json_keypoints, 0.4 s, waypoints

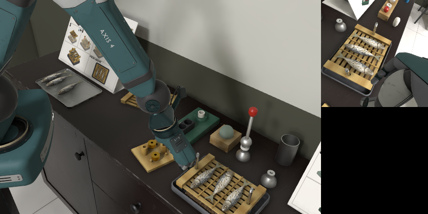R 484 -32 976, 0 51 -86, 49 -75 -44, 19, tips 15 23 124, 15 70 125, 6 43 74. Base. Camera 343 -625 1597, 12 79 -60, 99 -15 1
{"arm": {"points": [483.8, -92.7, 1079.2, 474.4, -17.4, 984.2, 493.7, -46.7, 967.1], "thumb": [15.2, 22.8, 124.1], "index": [15.2, 70.4, 125.4], "middle": [6.0, 43.2, 73.7]}, "base": [0.0, 0.0, 0.000]}

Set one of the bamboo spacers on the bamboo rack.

{"arm": {"points": [486.7, -11.9, 1079.8, 457.1, 42.6, 975.3, 488.8, 23.5, 963.6], "thumb": [15.0, 22.8, 124.1], "index": [14.9, 70.4, 125.9], "middle": [6.0, 43.4, 74.0]}}
